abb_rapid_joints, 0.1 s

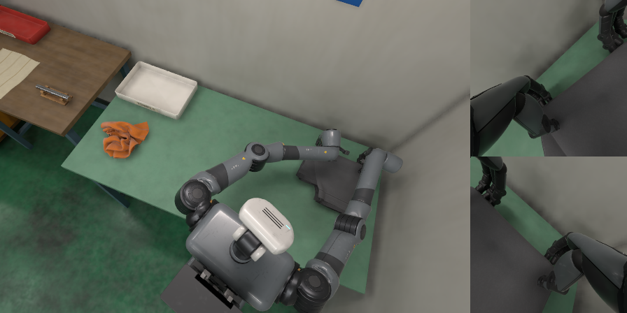R joints 66 22 -24 34 47 -66 -12, 776 -239 57, -15 -5 -99, 92 35 -16, 36, tips 17 20 124, 26 72 125, 6 74 126, -15 73 122. L joints 79 7 -73 41 56 -67 64, 732 -41 58, -17 -3 -99, -97 -16 17, 37, tips 17 -20 124, 26 -72 125, 6 -74 125, -15 -73 122. Torso joints 605. Base. Camera -54 14 1162, 39 21 -90, 60 -79 8
T_ROB_R: MoveAbsJ [65.6,22.5,-23.8,33.6,46.9,-66.2,-11.7], vmax, fine, tool0;
T_ROB_R: g_MoveTo 36.4;
T_ROB_R: Set_thumb [16.8,20.0,123.7];
T_ROB_R: Set_index [25.8,72.2,125.1];
T_ROB_R: Set_middle [5.6,73.7,125.9];
T_ROB_R: Set_ring [-14.9,73.3,121.7];
T_ROB_L: MoveAbsJ [79.2,7.4,-72.9,40.6,55.7,-67.3,63.6], vmax, fine, tool0;
T_ROB_L: g_MoveTo 36.7;
T_ROB_L: Set_thumb [16.6,-19.6,123.7];
T_ROB_L: Set_index [25.8,-71.9,125.2];
T_ROB_L: Set_middle [5.6,-73.7,125.1];
T_ROB_L: Set_ring [-14.9,-73.2,121.6];
Set_torso [604.9];
Set_base [0.0,0.0,0.0];

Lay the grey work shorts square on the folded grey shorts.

T_ROB_R: MoveAbsJ [66.6,22.2,-24.1,31.8,47.3,-65.5,-12.3], vmax, fine, tool0;
T_ROB_R: g_MoveTo 46.4;
T_ROB_R: Set_thumb [16.9,14.4,123.4];
T_ROB_R: Set_index [26.3,77.8,124.6];
T_ROB_R: Set_middle [5.6,77.2,124.1];
T_ROB_R: Set_ring [-15.1,76.8,121.4];
T_ROB_L: MoveAbsJ [79.3,7.2,-72.9,40.1,55.6,-66.6,63.2], vmax, fine, tool0;
T_ROB_L: g_MoveTo 46.2;
T_ROB_L: Set_thumb [16.7,-15.5,123.6];
T_ROB_L: Set_index [26.6,-77.5,124.3];
T_ROB_L: Set_middle [5.6,-77.7,124.5];
T_ROB_L: Set_ring [-15.7,-77.7,121.1];
